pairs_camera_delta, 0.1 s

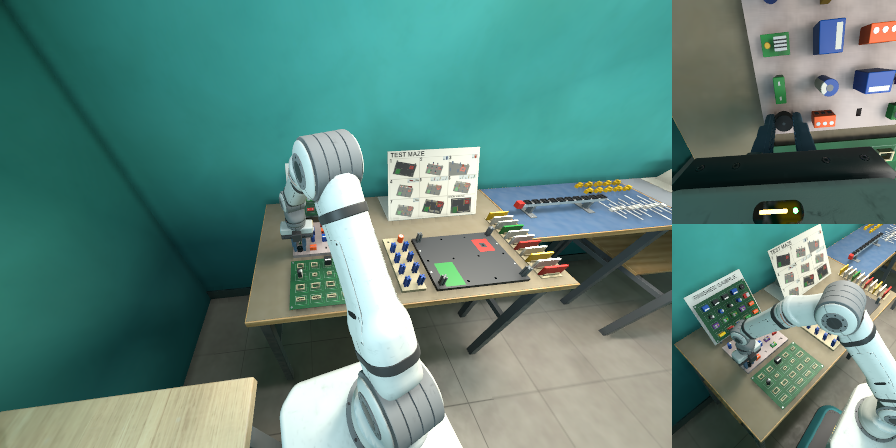R -138 90 859, 0 74 67, 99 -7 8, 22. Camera 1470, 0 -75 -67

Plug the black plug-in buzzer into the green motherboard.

position x=+0 y=-7 z=-6 grip=-22
